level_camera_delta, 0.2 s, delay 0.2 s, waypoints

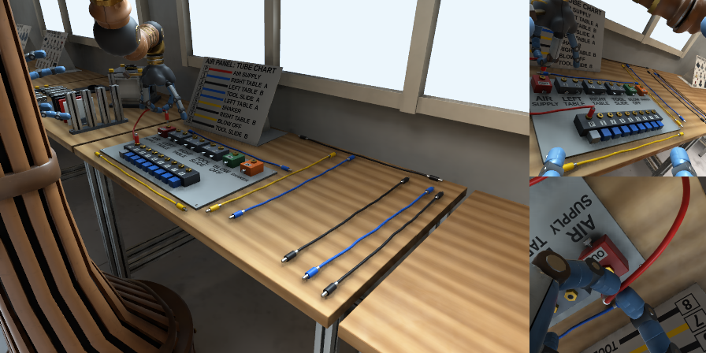R -397 406 1402, 0 100 0, 60 0 80, 1, tips 0 -10 164, 122 0 174, 0 11 165, -122 0 174. L -664 261 1173, 98 -2 19, 5 -95 -32, 195, tips 0 110 179, 110 0 179, 0 -109 179, -109 0 179. Camera 505, 0 44 90, 100 0 0

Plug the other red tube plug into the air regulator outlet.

R501503499500501500499t500513489i496500502m500479483r504500502 L500500500500499500500t500501500i500500501m500500500r499500500
